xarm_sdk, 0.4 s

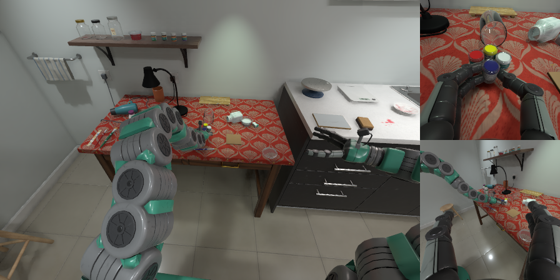R 541 -304 306, 47 88 -13, 87 -48 -9, 126, tips 0 -75 146, 12 74 147, -12 74 147. L 881 140 31, 88 -5 -47, -6 -100 0, 20, tips 0 20 145, 12 -19 146, -12 -16 146. Camera 33 9 738, 74 8 -67, 11 -99 0
right.set_servo_cartesian([540.6, -303.6, 306.1, -146.3, -80.9, 27.9])
right.set_gripper_position(850)
right.move_thumb(0.0, -74.9, 145.6)
right.move_index(11.5, 73.6, 146.7)
right.move_middle(-11.5, 73.6, 146.7)
left.set_servo_cartesian([881.0, 140.3, 30.8, 179.7, -62.0, -3.0])
left.set_gripper_position(135)
left.move_thumb(0.0, 19.7, 144.7)
left.move_index(11.5, -19.1, 146.4)
left.move_middle(-11.5, -15.7, 145.8)

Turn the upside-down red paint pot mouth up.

right.set_servo_cartesian([540.7, -303.6, 306.1, -146.2, -80.9, 27.9])
left.set_servo_cartesian([875.3, 144.7, 38.7, 179.7, -62.0, -3.0])
left.set_gripper_position(33)
left.move_thumb(0.0, 10.4, 141.6)
left.move_index(11.5, -10.2, 143.5)
left.move_middle(-11.5, -9.7, 143.8)
